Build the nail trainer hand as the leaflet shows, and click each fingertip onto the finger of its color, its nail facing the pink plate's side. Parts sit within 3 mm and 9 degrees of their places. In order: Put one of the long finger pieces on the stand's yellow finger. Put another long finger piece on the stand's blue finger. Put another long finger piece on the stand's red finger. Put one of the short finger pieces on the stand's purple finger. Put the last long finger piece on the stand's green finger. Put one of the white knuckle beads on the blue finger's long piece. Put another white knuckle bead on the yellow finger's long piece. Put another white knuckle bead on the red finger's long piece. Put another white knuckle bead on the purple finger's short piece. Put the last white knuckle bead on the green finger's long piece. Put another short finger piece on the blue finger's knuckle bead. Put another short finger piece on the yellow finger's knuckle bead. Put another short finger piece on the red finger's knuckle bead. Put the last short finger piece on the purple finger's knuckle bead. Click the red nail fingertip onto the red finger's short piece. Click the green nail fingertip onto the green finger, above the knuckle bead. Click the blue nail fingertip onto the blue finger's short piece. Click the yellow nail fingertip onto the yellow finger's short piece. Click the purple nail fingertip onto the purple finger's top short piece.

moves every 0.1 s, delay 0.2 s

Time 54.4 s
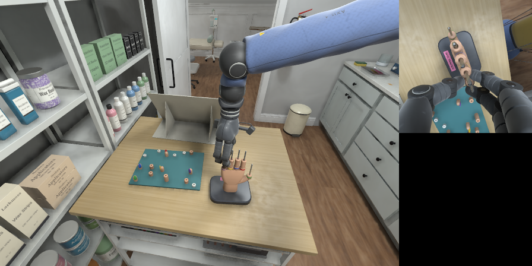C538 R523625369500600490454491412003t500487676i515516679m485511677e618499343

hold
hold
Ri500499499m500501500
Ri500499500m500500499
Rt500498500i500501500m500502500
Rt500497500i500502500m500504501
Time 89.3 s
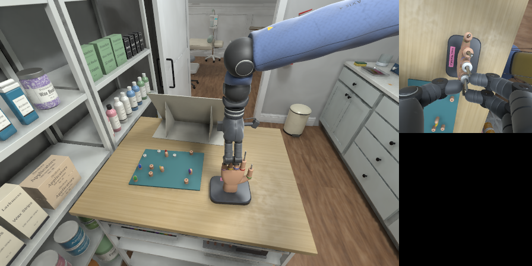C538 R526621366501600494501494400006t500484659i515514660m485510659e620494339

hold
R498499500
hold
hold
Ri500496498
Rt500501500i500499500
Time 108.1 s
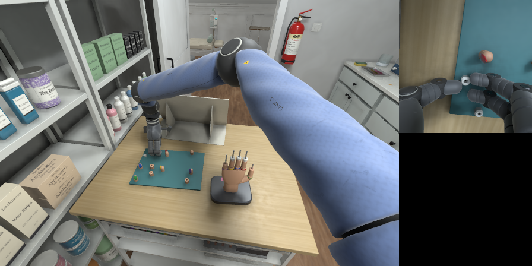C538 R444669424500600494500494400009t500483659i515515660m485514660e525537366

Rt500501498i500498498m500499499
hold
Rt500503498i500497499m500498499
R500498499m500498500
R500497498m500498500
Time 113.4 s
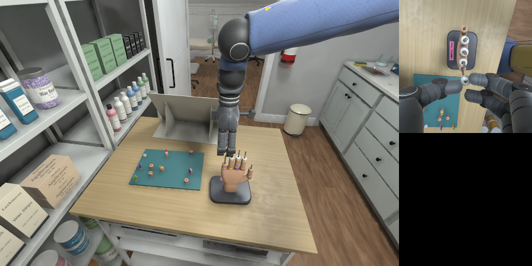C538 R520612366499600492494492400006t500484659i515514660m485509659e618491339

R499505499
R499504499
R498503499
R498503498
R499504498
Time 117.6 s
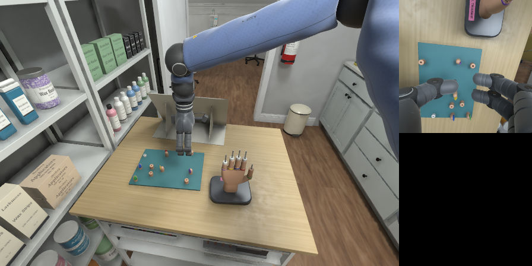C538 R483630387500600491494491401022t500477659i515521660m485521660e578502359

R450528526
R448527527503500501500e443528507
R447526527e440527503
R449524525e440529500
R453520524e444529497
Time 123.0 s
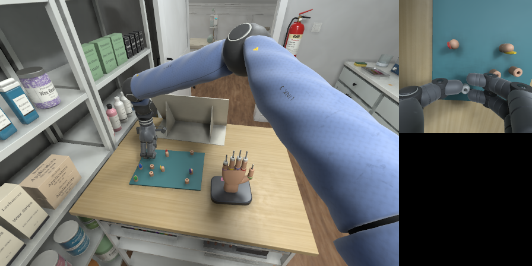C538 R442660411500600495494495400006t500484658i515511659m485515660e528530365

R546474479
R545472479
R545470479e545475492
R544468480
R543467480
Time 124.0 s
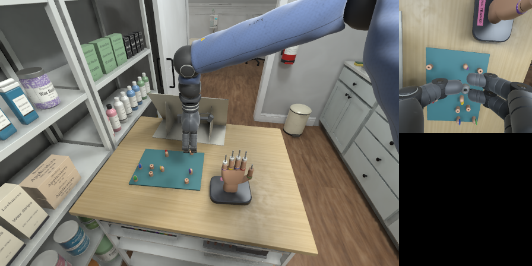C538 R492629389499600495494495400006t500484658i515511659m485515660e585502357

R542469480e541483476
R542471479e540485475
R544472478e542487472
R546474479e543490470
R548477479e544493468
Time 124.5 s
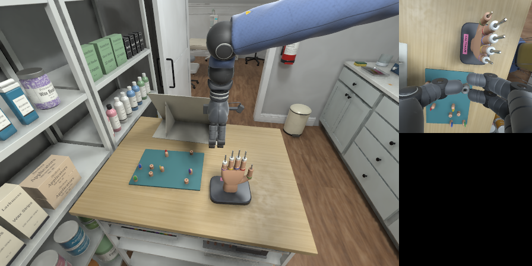C538 R516613378499600495495495400006t500484658i515511659m485515660e609491343

R548482479e543498469
R545493480e540504473
R539506482e533510479
R528522487e524517491
R517533492e514521501
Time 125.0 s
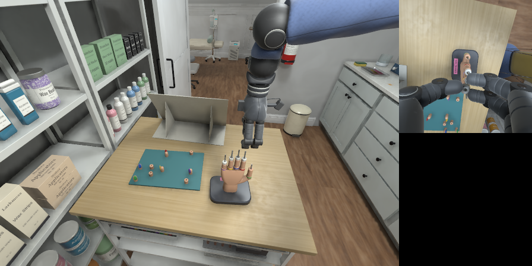C538 R542605368499600495494495400006t500484658i515511659m485515660e634488326

R508532496
R503523498
R501510498
hold
R499498498
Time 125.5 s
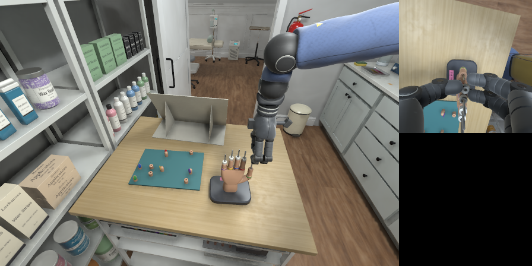C538 R550620365499600493494493400006t500484658i515511659m485515660e641496325

hold
hold
hold
R498499499
hold
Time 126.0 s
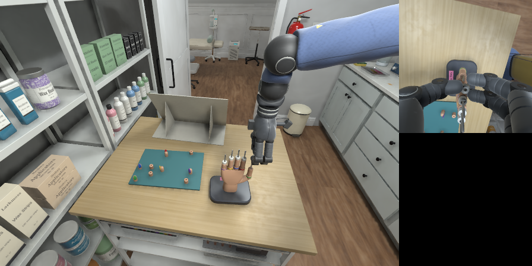C538 R550620365500600494494494400006t500484658i515511659m485515660e642497325

R498498499
hold
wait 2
R499509499501500500500
R499518500502500501500
R499516500
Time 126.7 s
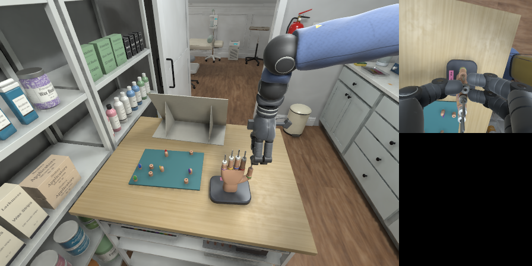C538 R549620365500600494494494400006t500484658i515511659m485515660e641497325

R499509499e501505502
R498505498
R498503498
R499503499
R499504499
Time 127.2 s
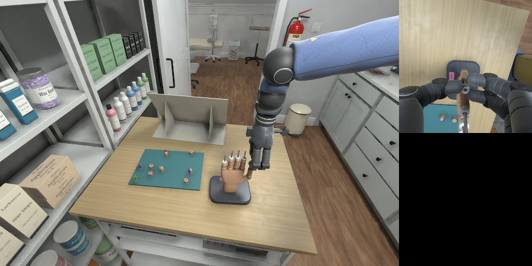C538 R549627365499600495495495400006t500484658i515511659m485515660e642501327

R500506499
R500508499
R499508499
R499507499
R499503499
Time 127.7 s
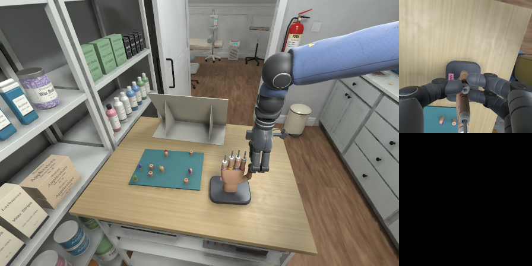C538 R549631365499600495495495400006t500484658i515511659m485515660e642503328

R499500499
hold
hold
Rt500502500m500497499
Rt500501500m500499500
Rt500498500i500502500m500502500
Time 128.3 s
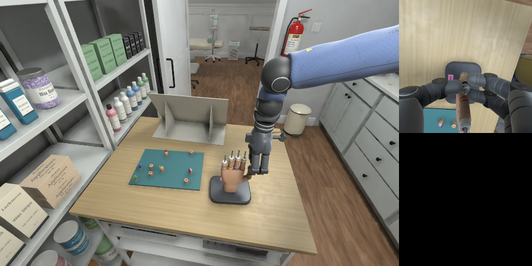C538 R549633365499600495495495400006t500484658i515511659m485515660e642504329

Rt500497500i500503500m500503500
Rt500495500i500505500m500505500
R499499499t500494500i500508501m500505500
Ri500507501
Ri500505501
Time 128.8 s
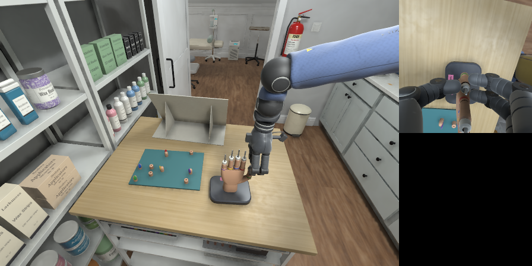C538 R549633365499600495495495400014t500480659i515515659m485519661e642504329

hold
hold
R499495499i500501500
R499488498
R498483498
R498483498
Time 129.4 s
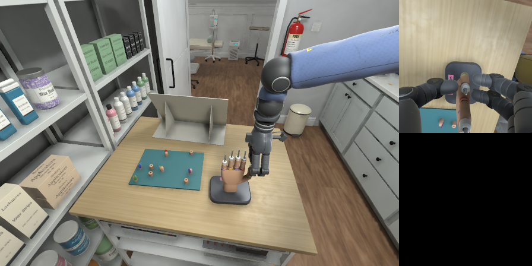C538 R549633365499600495494495400022t500477659i515521660m485521660e642504329

R499487499e500493496
hold
hold
R499499499
hold
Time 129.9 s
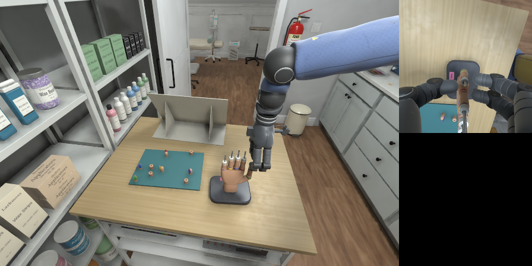C538 R549626365499600496495496400022t500477659i515521660m485521660e642500327

hold
hold
R499498498
hold
hold
hold
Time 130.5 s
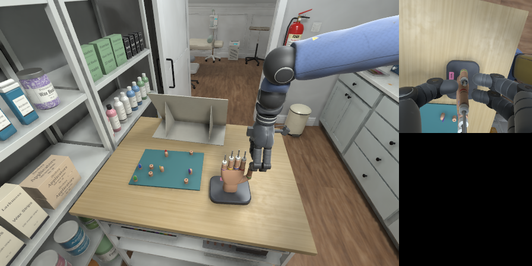C538 R549626365499600495495495400022t500477659i515521660m485521660e642500327

Rt500498503i500503503m500503503
Rt500484513i500517513m500517513
Rt500462520i500542520m500542520
Rt500445515i500556515m500556514
Rt500451505i500549504m500549504
Rt500470498
Rt500486496i500513497m500513497
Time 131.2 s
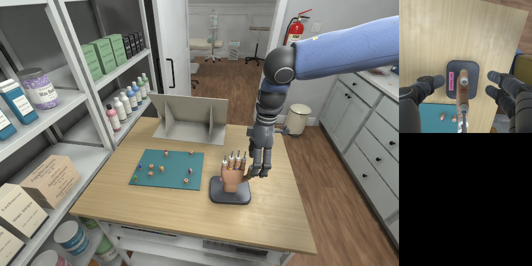C538 R549626365499600495495495400098t500440679i515561681m485561681e642500327

Rt500495498
Rt500497499
R499493499t500508500i500491500m500492500
R499483499t500513500i500488500m500488500
R497471501t500512500i500489500m500489500
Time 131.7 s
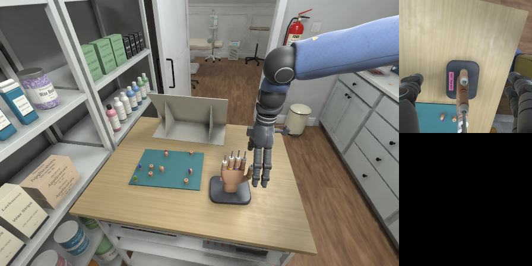C538 R549626365499600495495495400152t500408676i515590678m485590678e642500327

R493459504t500509500i500489500m500489500e496481491
R488450509t500506500i500489500m500489500e489474492
R482446515t500506500i500489500m500489500e482472496
R474451521t500506500i500489500m500489500
R465462528499500499500t500507500i500489500m500489500
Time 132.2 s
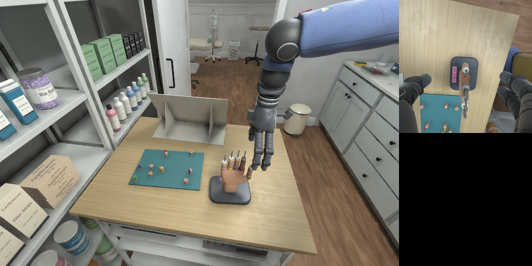C538 R547609367498600496494496400124t500425677i515572678m485572678e640491322

R459476535t500507500i500489500m500489500
R457491539t500508500i500489500m500489500e453493528
R457503539t500508500i500489500m500489500e453500529
R458514537t500509500i500488500m500488500e454509531
R459522535t500509500i500488500m500488500e456516532
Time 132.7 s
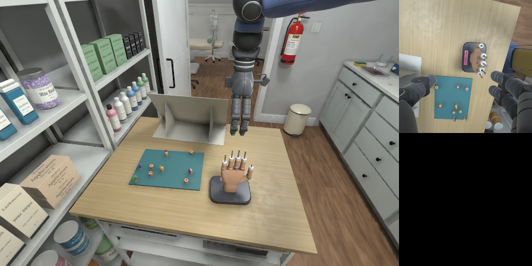C538 R528591385499600494494494400098t500435677i515555678m485555678e619480331

R461528534501500500500t500509500i500488500m500488500e457520531
R463534532t500509500i500488500m500488500e458524530
R465539530t500511500i500487500m500488500e461529529
R467544528t500512500i500487500m500487500e463532527
R470548526t500512500i500488500m500488500e464535526
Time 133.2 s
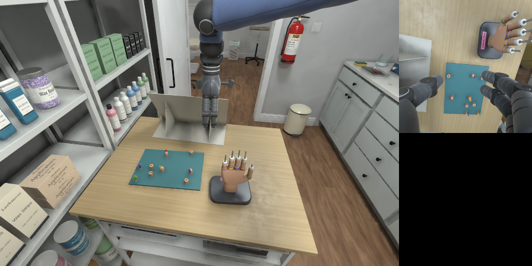C538 R507604404500600493494493400066t500449677i515537678m485538678e593487348

R474552522501500500500t500513500i500494500m500494500e467539524
R479555518t500513500i500496500m500495500e473540521
R484555513t500513500e480541518
R489551509t500502499i500496499m500496499e486537514
R494543504t500504500i500499500m500499500e490532511
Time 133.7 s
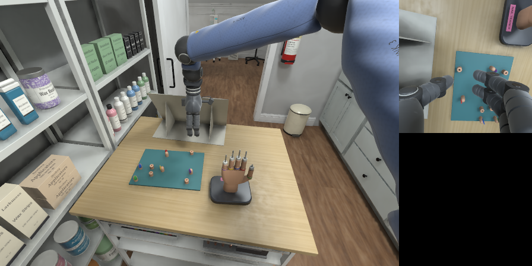C538 R492632418501600492495493400033t500468677i515523678m485523678e573506361

R497531501t500504500e496523507
R499518499i500501500m500501500
hold
hold
R500499499
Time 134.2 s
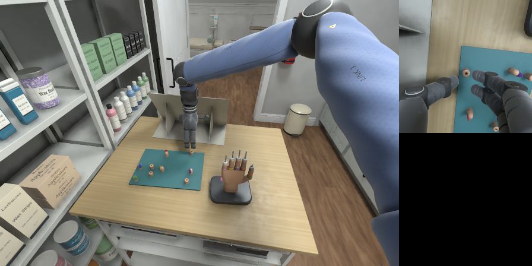C538 R488652421500600493495493400022t500477677i515521678m485521678e568519365

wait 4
R499499499
hold
hold
R499509499
R499519499
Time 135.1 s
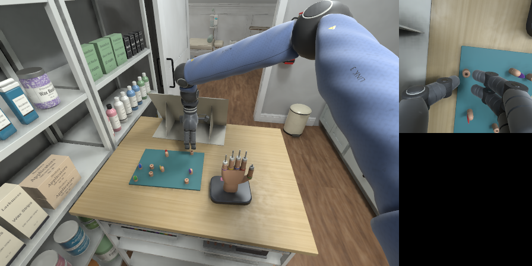C538 R488652421500600494495494400022t500477677i515522678m485522678e568519365

R500521499
R500518499
R499512499
R499507499
R499503498
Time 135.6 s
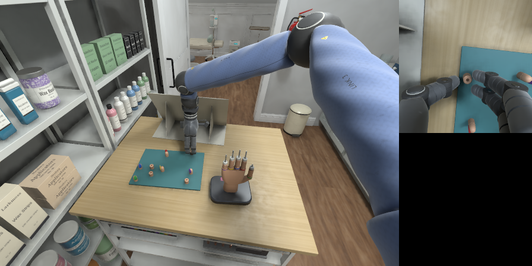C538 R489661421500600494494494400022t500477677i515522678m485522678e567525367

hold
hold
hold
Rt500506500i500495500m500495500
hold
Rt500506500i500495500m500495500
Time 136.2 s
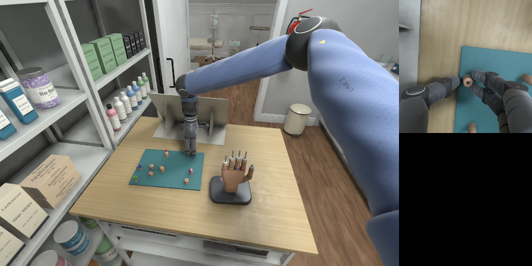C538 R488663421500600494495494400021t500478677i515521678m485521678e567527367

Rt500504500i500495500m500495500
Rt500503498i500498499m500498499
Rt500506498i500496499m500496499
Rt500506498
Ri500496499m500497499
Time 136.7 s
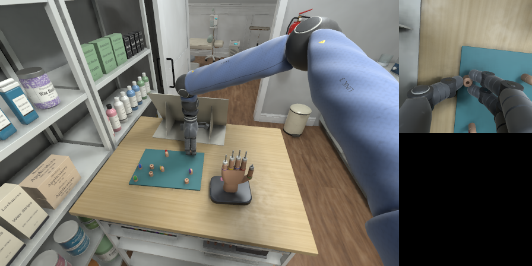C538 R488663421500600494495494400008t500485676i515515678m485515678e567527367

R500493499i500495498m500496498
R500483499t500505498
R502475496m500496499
R506471492e509483495
R512465485e517476492
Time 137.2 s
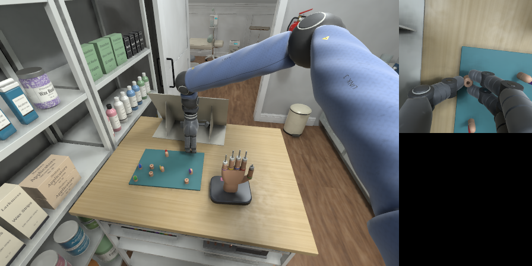C538 R489659421500600494495494400006t500486676i515515678m485514677e568525367

R518458475t500506498e527471488
R523454469i500495498m500495498e535469484
R527453465i500494498e539470481
R530453464e540471479
R530455463i500495498e540472477
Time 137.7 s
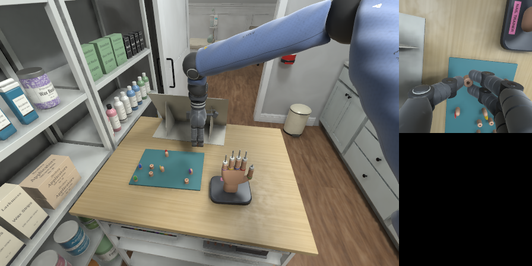C538 R499638409500600495495495400005t500487676i515515678m485514678e582509360

R530456462e540473474
R530456460e539475472
R530457459e539477470
R532459459t500505498i500496499m500496499e539479469
R531464460e538483469
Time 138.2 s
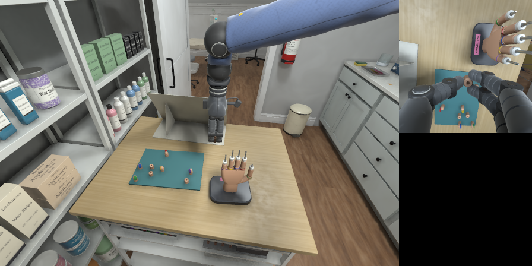C538 R516613389499600495495495400005t500486677i515514677m485514678e605492346

R529471463e535488471
R524480468e529494476
R518489476e522498483
R511495485m500497499e514500490
R503498493t500504499e506501497
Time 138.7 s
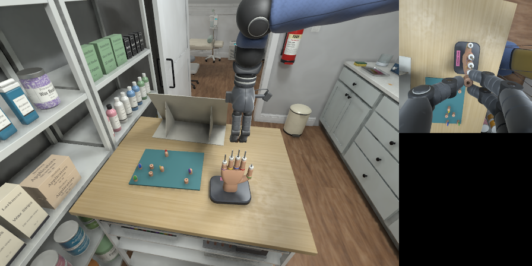C538 R531598370499600495495495400005t500486676i515515678m485514678e626483329

R499499497i500496499e501502501
Re501502501
Rt500504498i500497499
Rt500503498i500498499m500498499
Rt500502499m500499499
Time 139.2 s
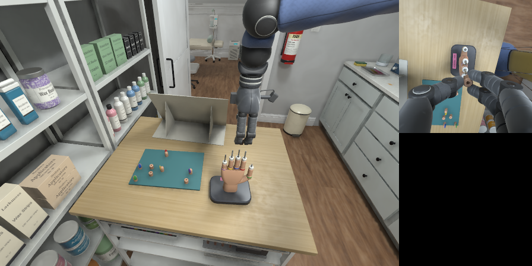C538 R534597367500600494495494400006t500486677i515515678m485514678e629483326

R498499499500501500500
R498499499t500505499i500496499m500497499
R499498499500500500500t500507497i500495498m500495498
R499498498
Rt500505497
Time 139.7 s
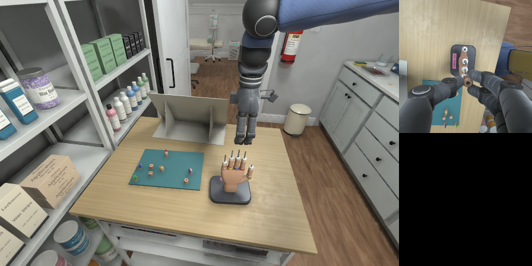C538 R534597367500600494494494400006t500486677i515515678m485515678e629483326

R499501499t500505498m500496499
R498511500500500499500t500506498i500495498m500495499
R498520501501500498500
R498519501i500494498m500495498
R499513499i500495498e501507505
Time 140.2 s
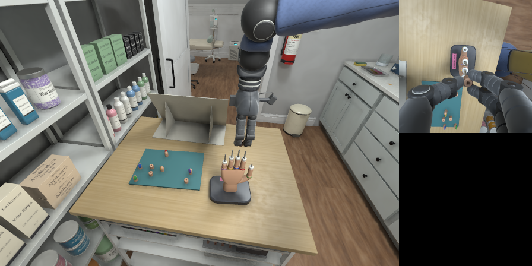C538 R533601367501600494494494400005t500487676i515514678m485514678e628484328

R499514497e502508505
R499517497t500505498i500496499m500496499e501511507
R499515499e502511506
R499510499e502508503
hold
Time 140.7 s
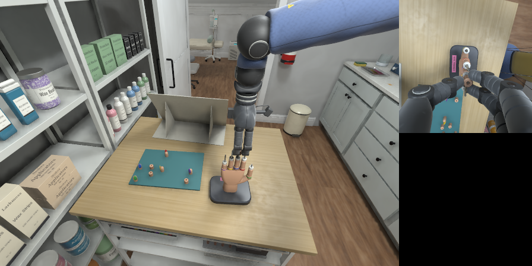C538 R534611367502600494494495400005t500486676i515514678m485514678e627489332

hold
R499498499i500496499m500497499
Rt500504499
Ri500497499
Rt500503499
